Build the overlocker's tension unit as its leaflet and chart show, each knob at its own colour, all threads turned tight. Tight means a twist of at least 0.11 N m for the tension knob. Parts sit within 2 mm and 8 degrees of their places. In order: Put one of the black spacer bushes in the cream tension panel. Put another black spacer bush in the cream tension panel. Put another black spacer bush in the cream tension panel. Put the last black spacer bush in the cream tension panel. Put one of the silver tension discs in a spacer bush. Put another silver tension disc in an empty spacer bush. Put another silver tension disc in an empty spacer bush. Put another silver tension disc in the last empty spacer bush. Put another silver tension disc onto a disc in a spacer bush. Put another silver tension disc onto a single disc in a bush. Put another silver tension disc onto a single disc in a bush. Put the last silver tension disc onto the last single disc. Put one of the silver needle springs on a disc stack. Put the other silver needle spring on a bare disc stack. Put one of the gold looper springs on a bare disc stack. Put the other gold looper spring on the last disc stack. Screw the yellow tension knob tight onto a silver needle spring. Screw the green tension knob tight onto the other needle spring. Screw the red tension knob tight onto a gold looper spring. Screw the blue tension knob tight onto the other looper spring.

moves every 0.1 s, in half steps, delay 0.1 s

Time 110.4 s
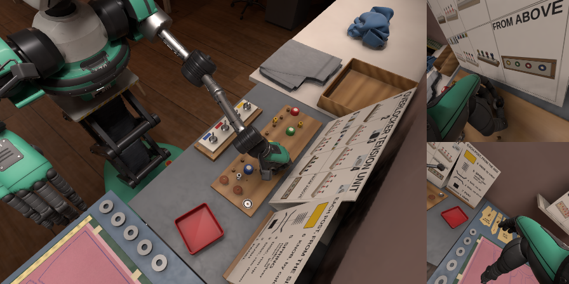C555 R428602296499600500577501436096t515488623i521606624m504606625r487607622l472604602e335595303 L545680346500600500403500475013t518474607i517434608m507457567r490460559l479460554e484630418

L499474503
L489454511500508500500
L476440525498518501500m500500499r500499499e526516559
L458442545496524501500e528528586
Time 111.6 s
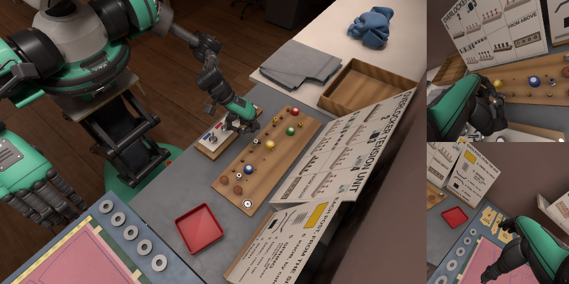C555 R428602296499600501577501436096t515488623i521606624m504606625r487607622l472604602e335595303 L515660377500600494402501522014t518474607i517434608m507456565r490458558l478459552e489640469

L453500549499520503500
L471500529499514503500
L484500515
L494500507
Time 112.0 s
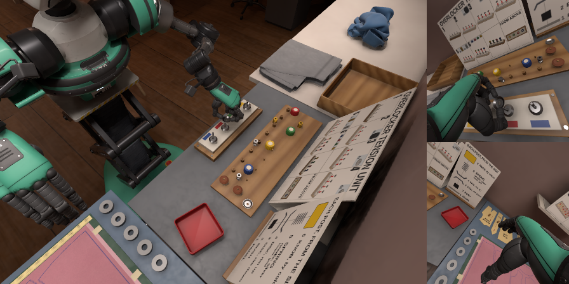C555 R428602296499600501577501436096t515488623i521606624m504606625r487607622l472604602e335595303 L507660386498600493406500534014t518474607i517434608m507456565r490458558l478459552e487638480

hold
hold
L500500500
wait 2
L500500500t499497498i501505498r500499499
L500504500
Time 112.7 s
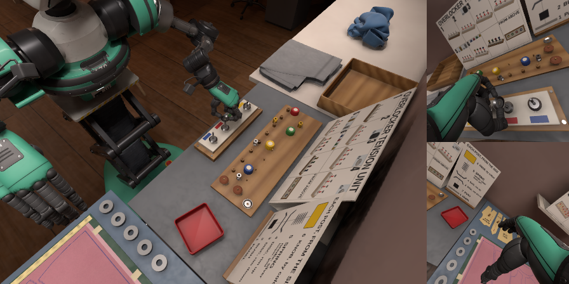C555 R428602296499600500577501436096t515488623i521606624m504606625r487607622l472604602e335595303 L506660386498600494406500534013t517474607i517434608m507456565r490458557l478459552e487638480

L502506499
L500506500t499498498i501504498r500500501
L500506500i501504499m500500502l500500501
L500508500t499499499r500501502l500500502
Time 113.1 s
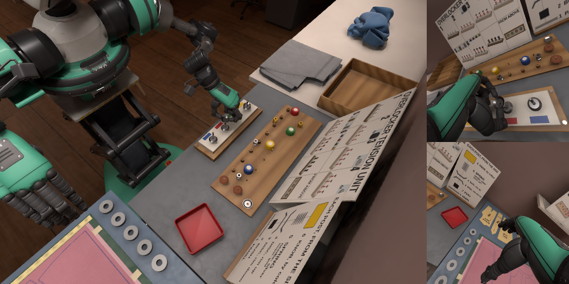C555 R428602296499600500577501436096t515488623i521606624m504606625r487607622l472604602e335595303 L506661386497600494406500534013t517474607i518434608m507456565r490458558l478459552e487638480

L500510500t499499499m500500502r500501502
L500510500m500500502l501501501e500494506
L500510500e502494506
L500510500e500498504
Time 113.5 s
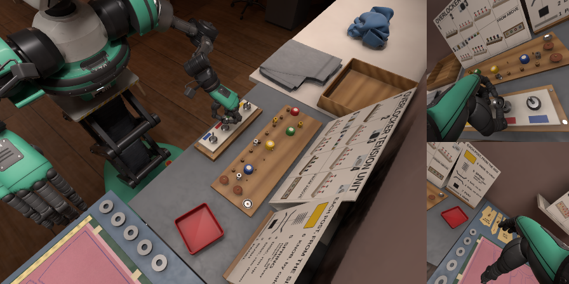C555 R428602296499600500577501436096t515488623i521606624m504606625r487607622l472604602e335594303 L506664386497600494406500535014t517474607i518434609m507456568r490459560l479460554e487638481

L501512502e497504503
L501510502
L500510500
L500510500
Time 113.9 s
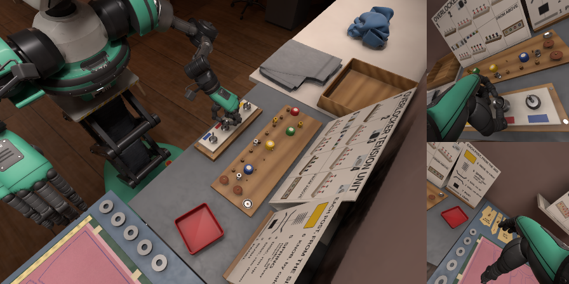C555 R428602296499600501577501436096t515488623i521606624m504606625r487607622l472604602e335595303 L506666386498600493406500534014t517474607i518434609m507456568r490459560l479460554e486638482

L498512501
L498512501
L500512500
L500510500
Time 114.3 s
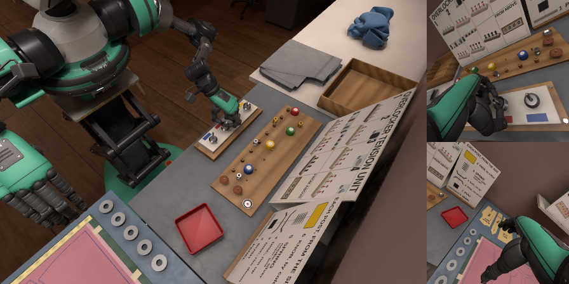C555 R428602296499600500577501436096t515488623i521606624m504606625r487607622l472604602e335595303 L506669386497600494406500534014t517474607i518434609m507456568r490459560l479460554e485639482

L500508500
L500504500
L500502500
hold
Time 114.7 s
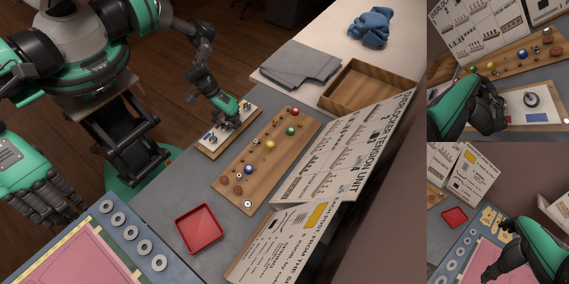C555 R428602296499600500577501436096t515488623i521606624m504606625r487607622l472604602e335595303 L506670386497600494406500534014t517474607i518434609m507456568r490459560l479460554e485639483

hold
Lt500498499
L500502500t500499500i500501500
Lt500501500i500499500
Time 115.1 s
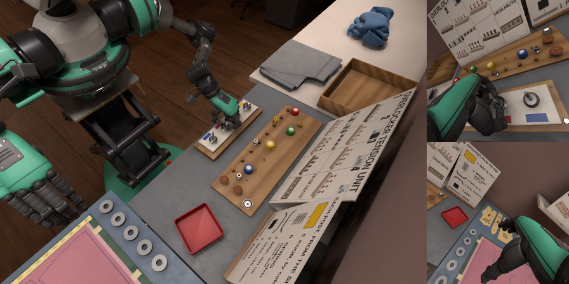C555 R428602296499600500577501436096t515488623i521606624m504606625r487607622l472604602e335595303 L506670386498600493406500534013t517474607i518434609m507456568r490459560l479460554e485639483

L498500501t500502500
L500496500t500503500i500498500
L500490500t499503500i499496500
L499472498t499506500i499492499m500500503r500500502l500500502
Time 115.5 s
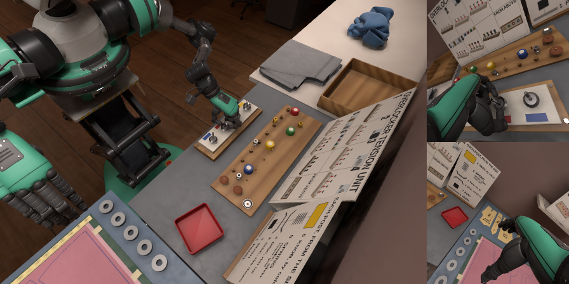C555 R428602296499600501577501436096t515488623i521606624m504606625r487607622l472604602e335595303 L506669386497600494406500534019t516477607i517431609m507456568r490459560l479460554e485639482

L501456491t500503499i499494499m500500504r500500503l500501502
L511454459502498499500m500500504r500499503l500501503
L518464422502494499500m500500503r500500502
L522480399502492499500r500500502l500500502
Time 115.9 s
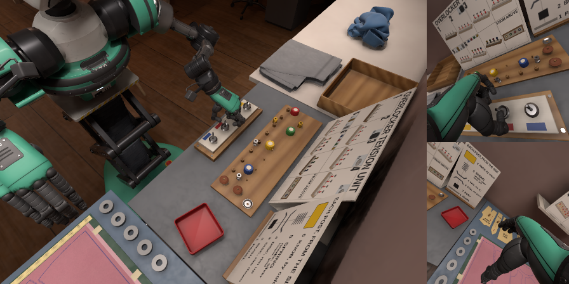C555 R428602296499600500577501436096t515488623i521606624m504606625r487607622l472604602e335595303 L508661378498600494405500533024t516480606i517426608m507456573r490459563l479461557e488641470

L525494391504492499500l500500502
L524504389504492499500m500500501r500500502
L523506391502492499500e498484389
L523510391501492497500r500501501e494476395
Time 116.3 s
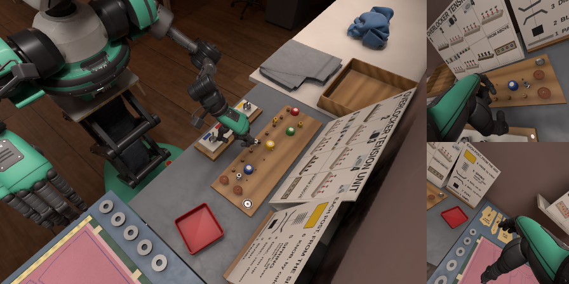C555 R428602296499600500577501436096t515488623i521606624m504606625r487607622l472604602e335595303 L513661354498600497404499527023t517480606i517426608m507456574r490459565l478461559e489640444

L525510391501492497500
L525512391501492497500
L526512393501492497500
L521512407501492497500
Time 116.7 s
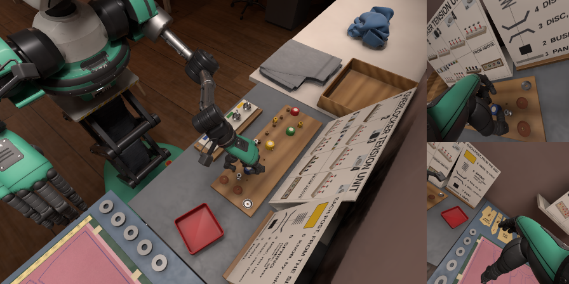C555 R428602296499600500577501436096t515488623i521606624m504606625r487607622l472604602e335595303 L519663331499600500402499521023t517480606i517426608m507456574r490460566l478461559e484632420

L516508427
L513506452499496498500
L508504473
L504502488
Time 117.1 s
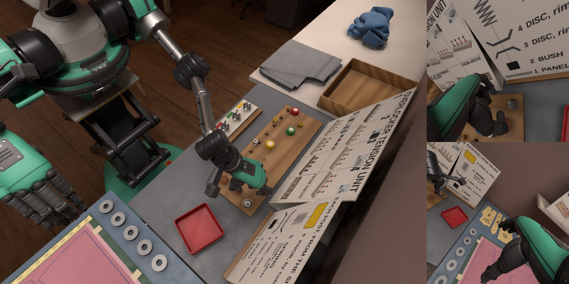C555 R428602296499600500577501436096t515488623i521606624m504606625r487607622l472604602e335595303 L521664319499600501402499518023t517480606i517426608m507456574r490460566l478461559e479625407

hold
L502500499
hold
hold
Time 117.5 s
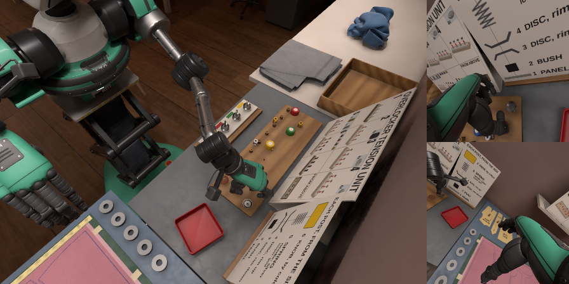C555 R428602296499600500577501436096t515488623i521606624m504606625r487607622l472604602e335595303 L521665319500600500402500518023t517480606i517426608m507456574r490460566l478461559e478624407

L500526500e501504504
L501554497e499504503
L502566499e496504500
L501558497e497500499
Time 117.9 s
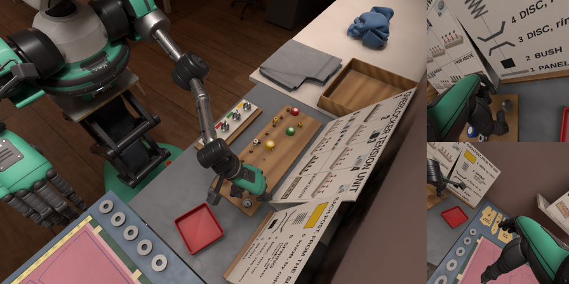C555 R428602296499600500577501436096t515488623i521606624m504606625r487607622l472604602e335595303 L522674318500600501402500518023t517480606i517426608m507456574r490460566l478461559e478625407

L500542500e500498500
L500522500e500498500
L500508500
hold
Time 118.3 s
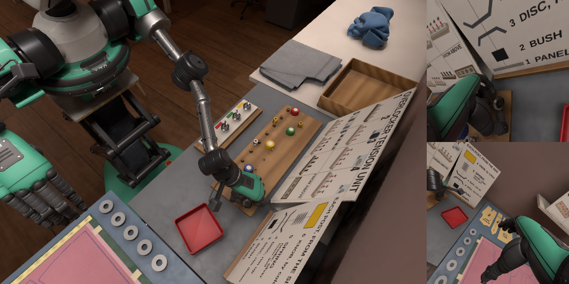C555 R428602296499600500577501436096t515488623i521606624m504606625r487607622l472604602e335595303 L522680318500600500402500518023t517480606i517426608m507456574r490460566l478461559e478625406

hold
Lt500497501i500503500
Lt500495500i500505500
Li500505500
Li501505500
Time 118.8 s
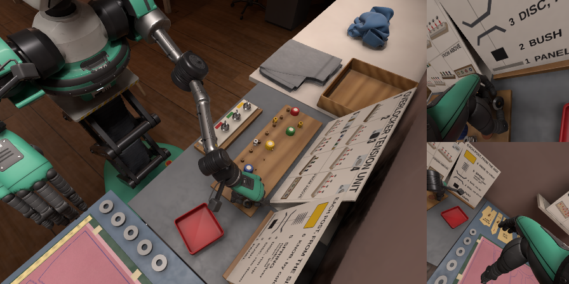C555 R428602296499600501577501436096t515488623i521606624m504606625r487607622l472604602e335595303 L522680318500600500402500518017t517475606i517431608m507456574r490460566l478461559e478625406

Lt501498500i501505500
Li501505500
Lt500498500i500505500
Lt500500499i500501499
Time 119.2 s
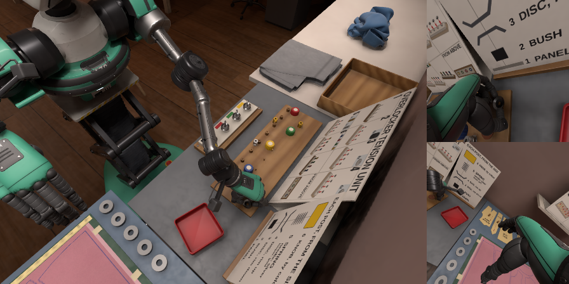C555 R428602296499600500577501436096t515488623i521606624m504606625r487607622l472604602e335595303 L522680318500600500402500518014t517475607i517435608m507456574r490460566l478461559e478625406

Lt500497499i501503498m500500497r500500498l500499498
Li501503498r500500497l501500497
Lt500496499i501505499m500500497l501499497
Lm500500497r500500497l501499498
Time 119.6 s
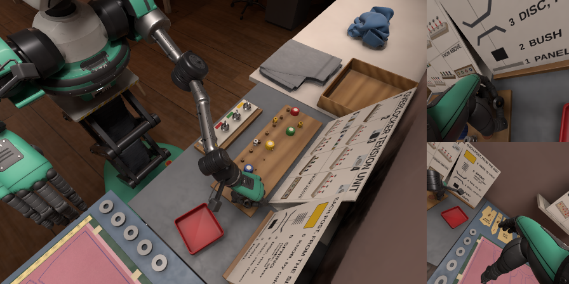C555 R428602296499600500577501436096t515488623i521606624m504606625r487607622l472604602e335595303 L522680318500600500402500518014t517474607i518434608m507456571r490460563l479461557e478625406

Li500505498m500500497r500500497l500500498
Lm500500497l500500498
Lm500500497r500500497l500500498
L500498500
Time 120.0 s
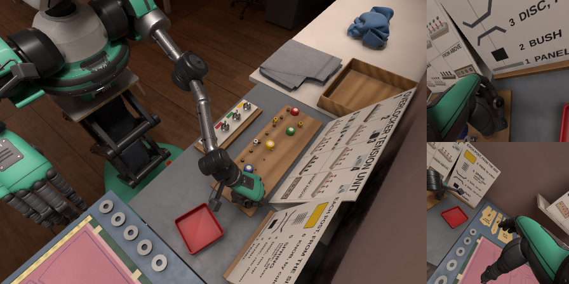C555 R428602296499600500577501436096t515488623i521606624m504606625r487607622l472604602e335595303 L522680318500600500402500518014t517474607i517434608m507456567r491460559l479460554e478625406

L500488500m500500497r499499498l500499498
L499474503
L494458513497506499500
L487446527497512499500r500498499
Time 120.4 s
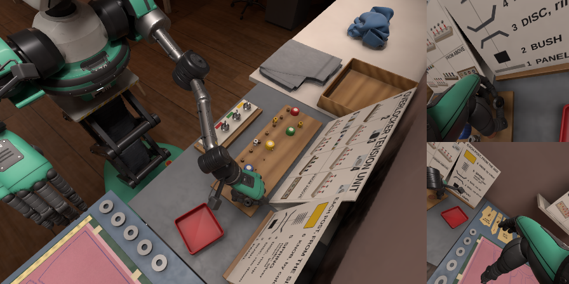C555 R428602296499600501577501436096t515488623i521606624m504606625r487607622l472604602e335595303 L521674320500600499402501521014t517474607i517434608m507456564r490459558l478459552e480625409

L477446550498516501500
L468450571499520503500e552520591
L465462583499522503500e547520600
L461470585499522503500e536518600
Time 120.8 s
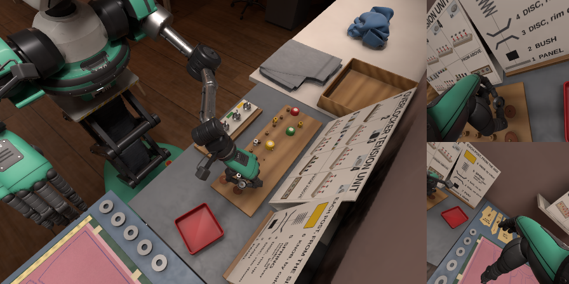C555 R428602296499600501577501436096t515488623i521606624m504606625r487607622l472604602e335595303 L515665332500600498406501533013t517474607i517434608m507456564r490457557l478459552e491629427

L457476586499524503500e529516598
L458482588499524503500e523512599
L459488590500522504500e514506600
L459488590500522504500e510500599
